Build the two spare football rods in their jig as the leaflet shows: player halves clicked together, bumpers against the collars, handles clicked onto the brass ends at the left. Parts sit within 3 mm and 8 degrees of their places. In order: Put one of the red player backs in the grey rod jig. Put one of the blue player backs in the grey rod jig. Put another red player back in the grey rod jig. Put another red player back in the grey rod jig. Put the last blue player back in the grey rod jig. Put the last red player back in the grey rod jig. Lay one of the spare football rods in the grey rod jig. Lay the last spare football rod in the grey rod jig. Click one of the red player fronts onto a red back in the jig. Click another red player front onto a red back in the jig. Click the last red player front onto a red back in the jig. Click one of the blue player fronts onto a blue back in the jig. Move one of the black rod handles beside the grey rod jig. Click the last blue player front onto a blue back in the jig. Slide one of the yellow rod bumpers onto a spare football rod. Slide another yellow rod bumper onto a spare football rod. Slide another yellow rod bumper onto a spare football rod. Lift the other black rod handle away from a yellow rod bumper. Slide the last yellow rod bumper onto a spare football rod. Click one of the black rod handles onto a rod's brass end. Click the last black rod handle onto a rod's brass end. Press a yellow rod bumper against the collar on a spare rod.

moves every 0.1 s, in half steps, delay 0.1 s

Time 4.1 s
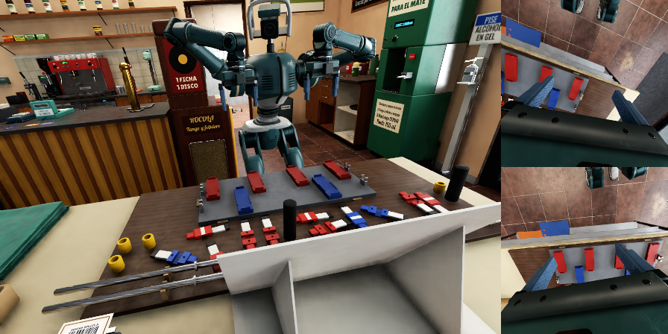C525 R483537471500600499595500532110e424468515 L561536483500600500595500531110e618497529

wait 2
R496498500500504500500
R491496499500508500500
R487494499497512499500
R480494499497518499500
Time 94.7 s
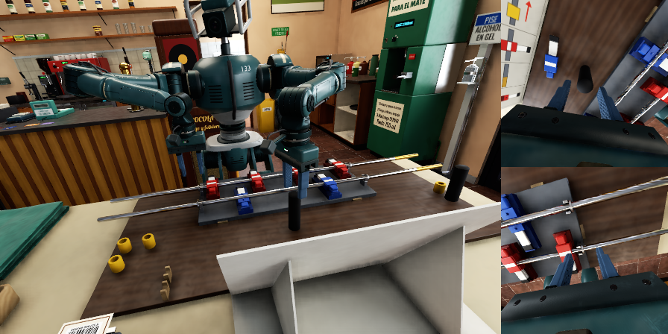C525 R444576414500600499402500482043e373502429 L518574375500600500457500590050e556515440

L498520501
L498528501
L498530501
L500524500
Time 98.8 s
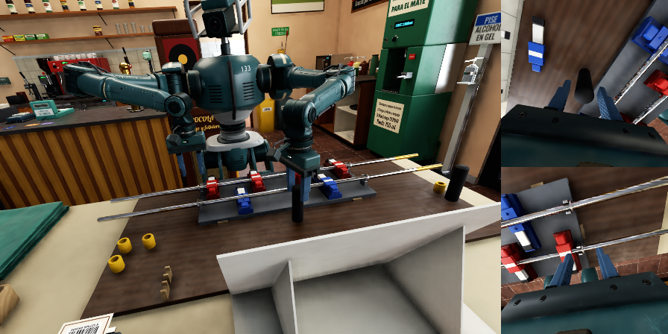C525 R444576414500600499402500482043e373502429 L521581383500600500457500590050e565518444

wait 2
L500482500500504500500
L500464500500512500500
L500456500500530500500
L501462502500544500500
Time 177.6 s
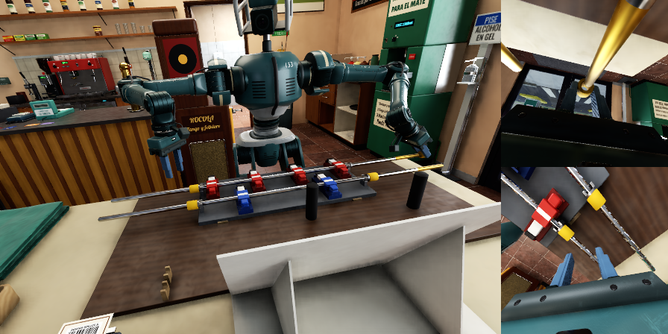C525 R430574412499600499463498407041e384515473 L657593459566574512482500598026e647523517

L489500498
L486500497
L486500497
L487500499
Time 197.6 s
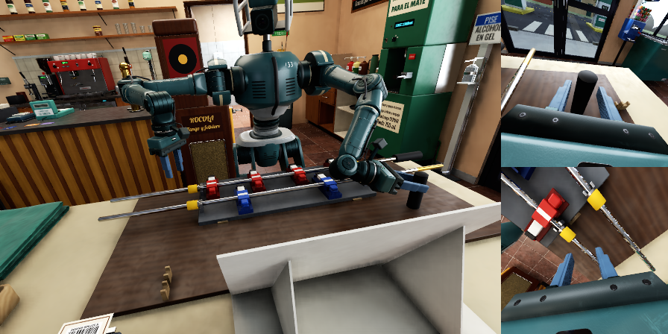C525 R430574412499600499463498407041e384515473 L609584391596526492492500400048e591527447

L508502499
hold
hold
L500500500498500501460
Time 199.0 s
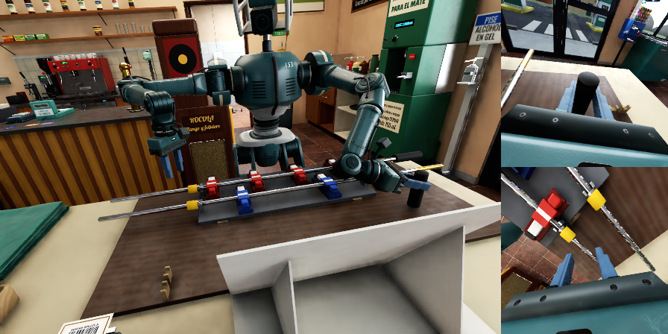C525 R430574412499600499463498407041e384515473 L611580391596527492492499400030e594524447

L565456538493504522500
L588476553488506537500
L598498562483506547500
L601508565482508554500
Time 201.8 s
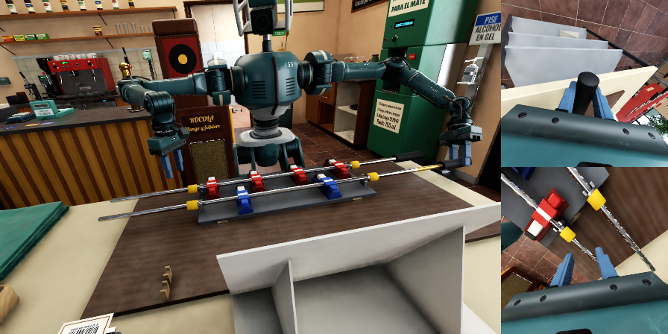C525 R430574412499600499463498407041e384515473 L671595434482582445515447416030e647518524

L496500500
hold
hold
L490500497
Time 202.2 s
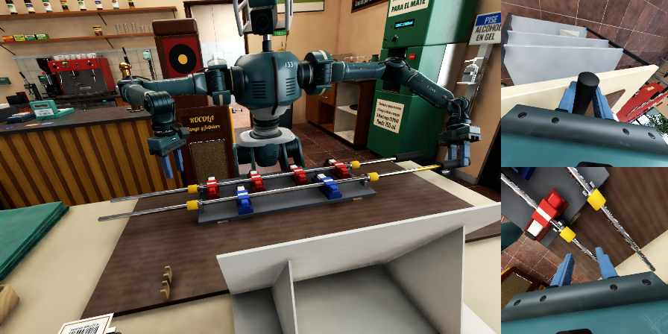C525 R430574412499600499463498407041e384515473 L670595434482582445515447416030e647518524

L477500496
L461498493
L450498491
L445498491
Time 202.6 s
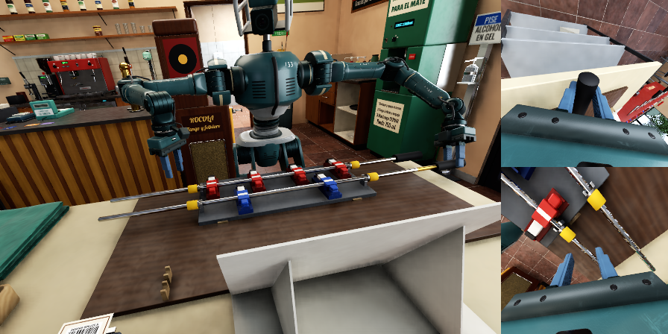C525 R430574412499600499463498407041e384515473 L663595433482582445515447416030e647518526

L445500491
L450500491
L457500493
L471500496
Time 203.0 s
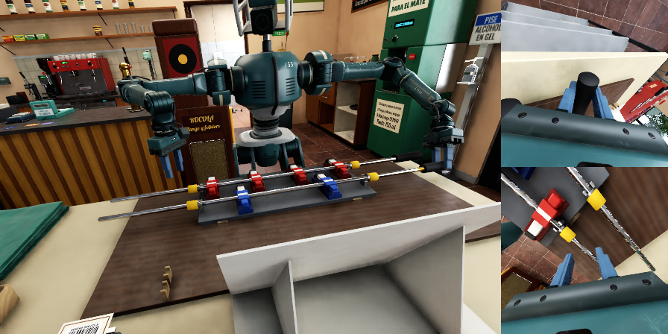C525 R430574412499600499463498407041e384515473 L652595431482582445515447416030e647518528

L480500497
L484500497
L486500497
L489500498
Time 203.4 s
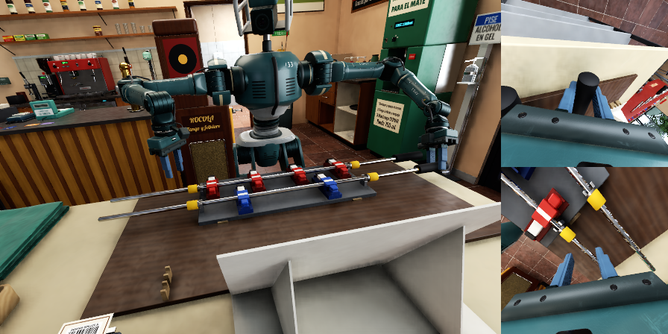C525 R430574412499600499463498407041e384515473 L649595430482582445515447416030e647518528

L487500499501500502500
L487500499
L484500497
hold
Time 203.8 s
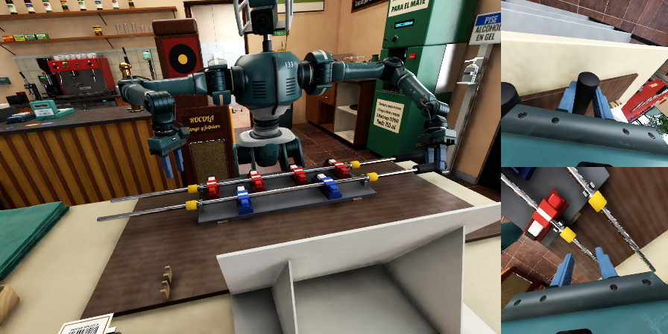C525 R430574412499600499463498407041e384515473 L648595430483582445516447417030e647518528

hold
L493500498
L500500500
L504500500
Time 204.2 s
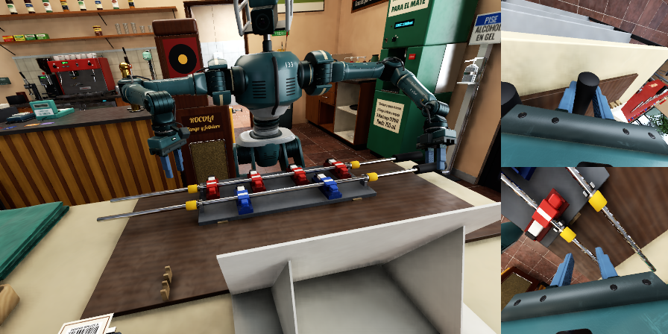C525 R430574412499600499463498407041e384515473 L648595430482582445516448416030e647518528

L509500501
hold
hold
L504500500
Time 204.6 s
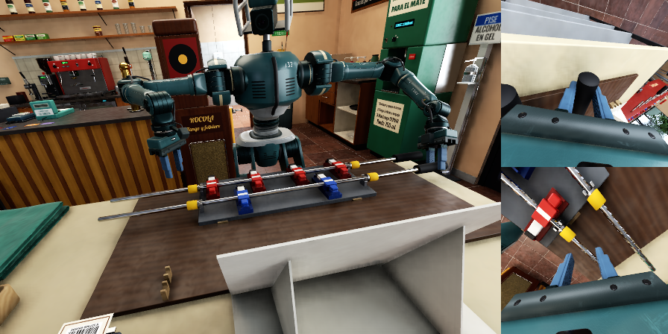C525 R429574412499600499463498407041e384515473 L649595430482582445516448416030e647518528

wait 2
L500500500
L496500500
hold
L496500500
hold
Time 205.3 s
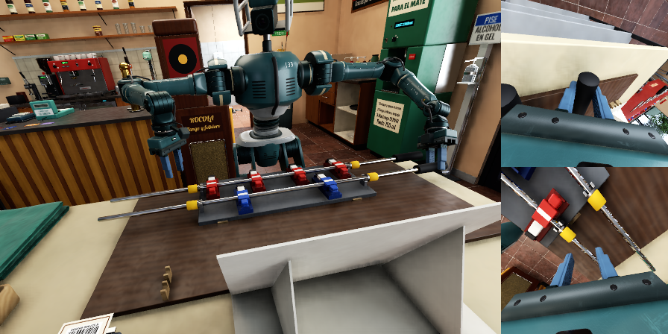C525 R430574412499600499463498407041e384515473 L648595430482582445516448416030e647518528

hold
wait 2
L500500500500500500518
hold
hold
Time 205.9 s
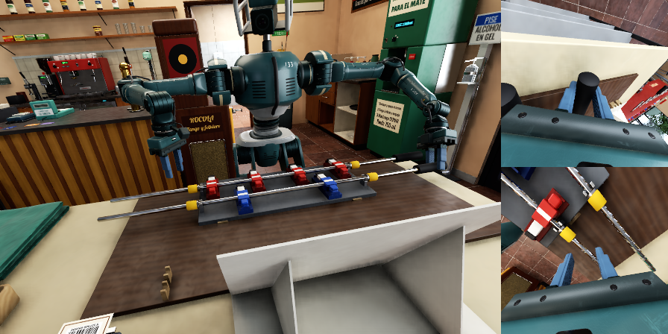C525 R430574412499600499463498407041e384515473 L648595430482582445516448416037e647518528

hold
hold
hold
L503488507
L506472517
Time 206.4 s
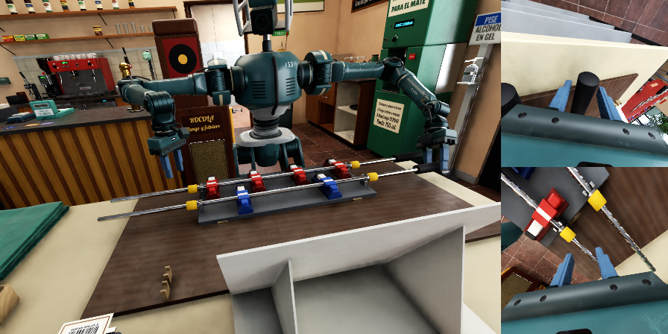C525 R430574412499600499463498407041e384515473 L648595431482582445516448416048e647518529

L509448531
L512428538
L512426538e485510557
L509436531
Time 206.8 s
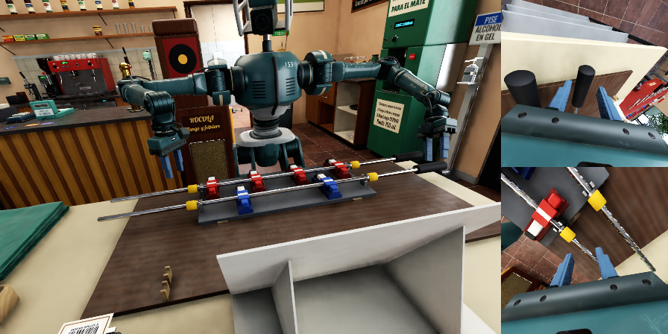C525 R430574412499600499463498407041e384515473 L650583437482582445516447416048e645519540

L506456521
L502474512
L502488506
L501496502
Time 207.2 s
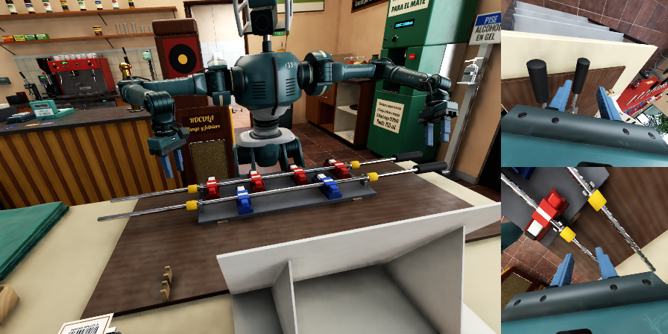C525 R430574412499600499463498407041e384515473 L651574441482582445516448416048e644520544

hold
hold
R512508508500494500500
R525518516500486500500
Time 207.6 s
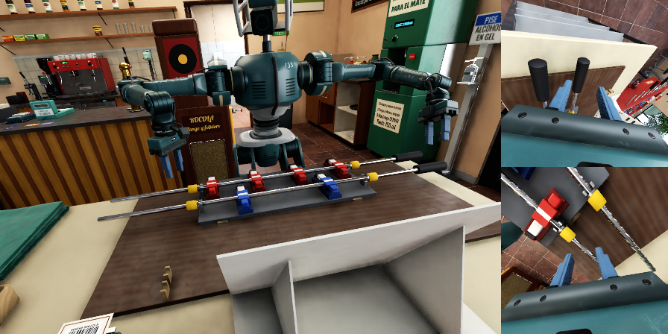C525 R430575413499600499464498407041e384515473 L651574442482582445516448416048e644520544

R533524520500462500500
R534528522500438500500
R529530519502432499500
R522532513502442499500
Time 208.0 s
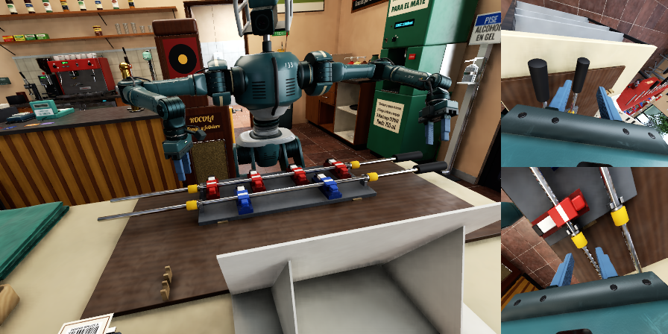C525 R437581417499600499502499400041e385516471 L652574442482582445516448416048e644520544

R511532507500466500500
R503528503500486500500
R501518502
hold
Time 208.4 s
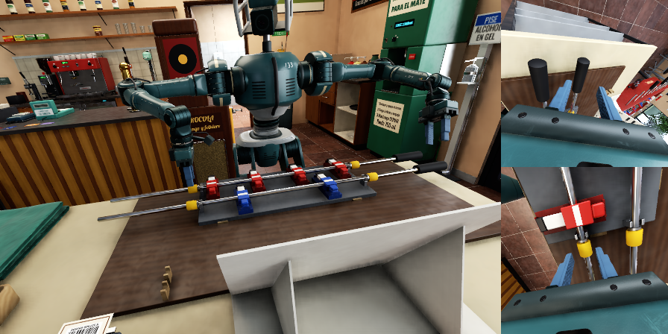C525 R439586418499600499518499402041e386517469 L651574442482582445516448416048e644520544

hold
hold
R499508498500500500506
R499516498
R499524498
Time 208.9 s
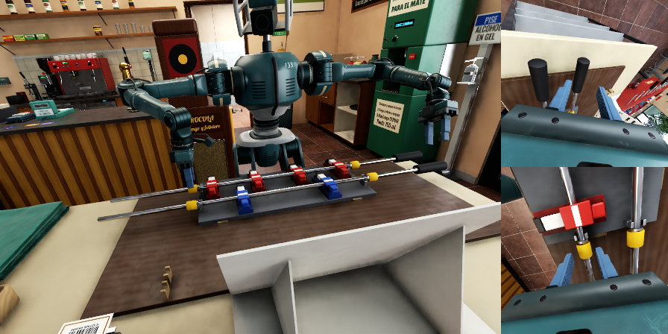C525 R439588418499600499518499402047e386517469 L652574442482582445516448416048e644520544

R499526498497502499497
R500522500
R498514501500500500500
hold
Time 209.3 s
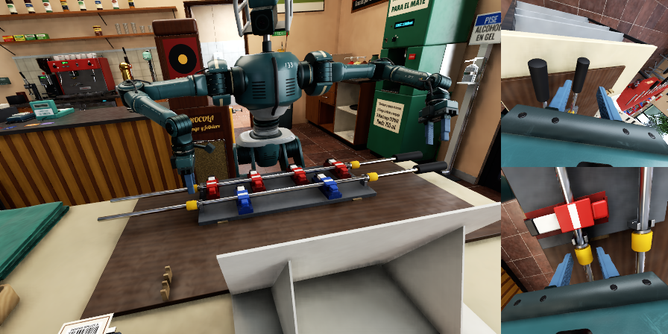C525 R439593418499600498518499402044e386518468 L651574442482582445516448416048e644520544

hold
R502500499500500500460
R502500499500500500460
R500500500500500500464
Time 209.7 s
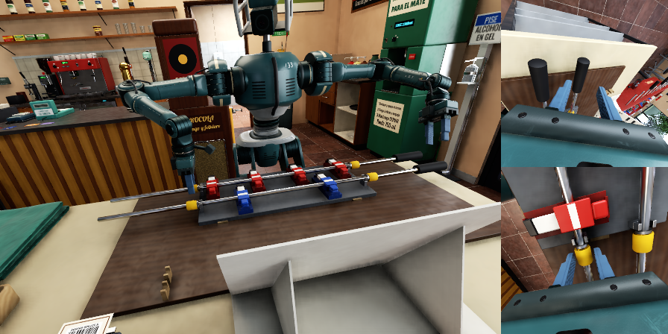C525 R439593418499600499518499402026e386518468 L652574442482582445516448416048e644520544

hold
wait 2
R503500501
R504500500
R504500500
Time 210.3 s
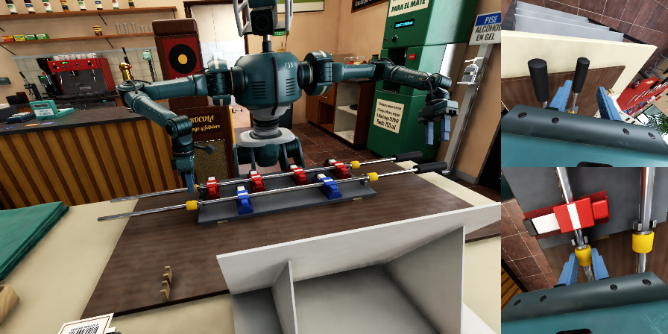C525 R439593418499600499518499402025e386518468 L652574442482582445516448416048e644520544

hold
hold
hold
R500500500500500500519
hold
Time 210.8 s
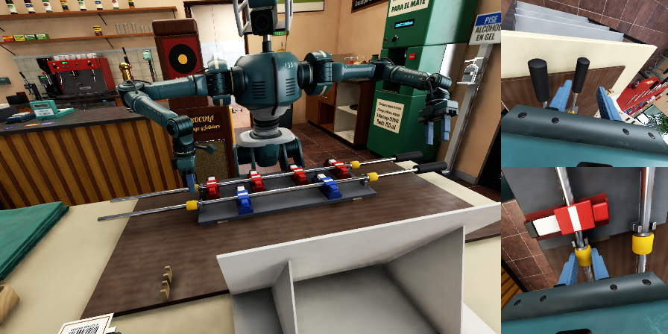C525 R439593418499600499518499402025e386518467 L652574442482582445516448416048e644520544

hold
hold
hold
hold
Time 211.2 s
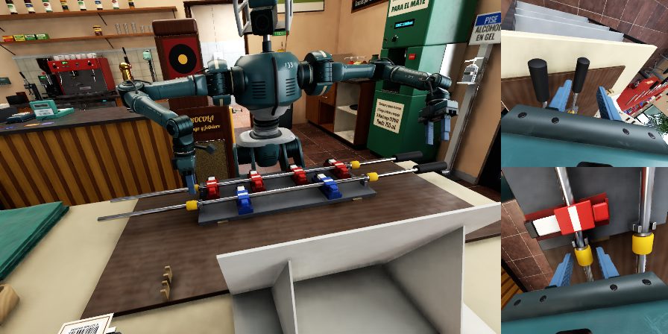C525 R439593418499600499518499402044e386518467 L652574442482582445516448416048e644520544

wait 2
R500488500
R500472500
R500446500
R500428500e496486512
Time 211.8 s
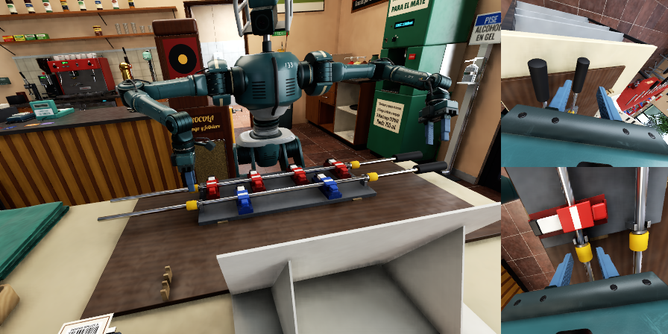C525 R439587418499600498518499402044e386517469 L651574442482582445516448416048e644520544

R500426500e496484508 Le500502500
R500438500
R501456502
R501474502
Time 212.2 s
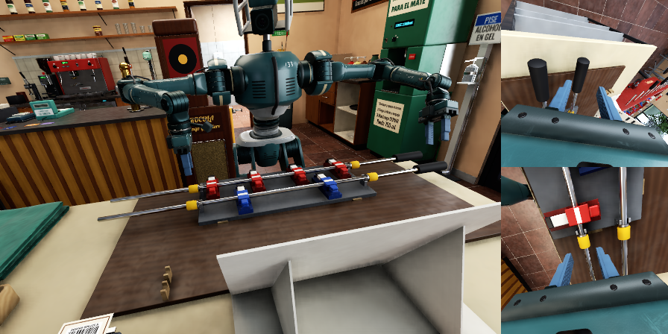C525 R439573418500600498518499402044e385514471 L652574442482582445516447416048e644520544

R500490500
hold
R500500500
hold
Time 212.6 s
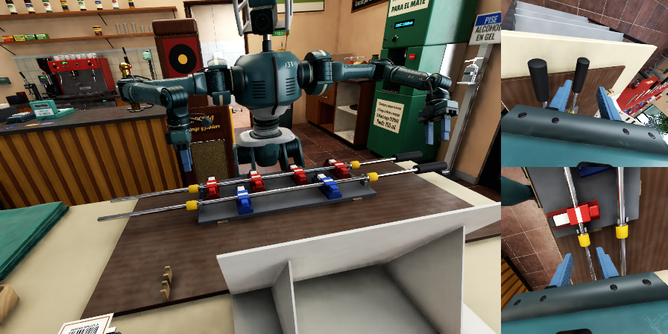C525 R439572418499600499518499402044e385514470 L652574442482582445516448416048e644520544

hold
hold
hold
hold
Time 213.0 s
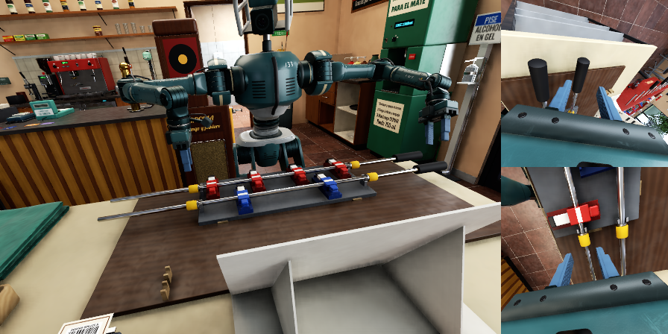C525 R439572418499600499518499402044e385514471 L652574442482582445516448416048e644520544

hold
hold
hold
hold
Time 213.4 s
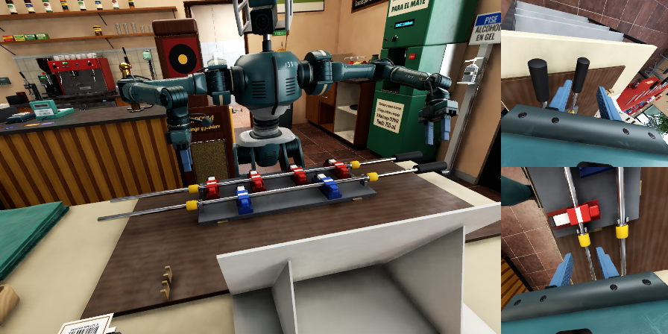C525 R439572418499600499518499402044e385514471 L652574442482582445516448416048e644520544

done
